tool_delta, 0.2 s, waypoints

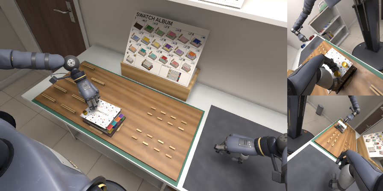R 349 633 233, 0 100 0, -88 0 48, 17, tips 17 24 107, 17 69 107, 6 43 74, -10 40 66, -22 39 60. L -246 660 494, 3 100 -4, -69 5 73, 20, tips 15 -29 124, 24 -63 126, 6 -64 125, -10 -40 66, -22 -39 59. Base. Camera 748, 3 76 65, 100 -3 0

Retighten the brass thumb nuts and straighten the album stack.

R500500500500500500501t500499500i500500500m500500499r500500499l500500499 L499501500500500507492t500497500i500505500m500505500r500500500l500500500
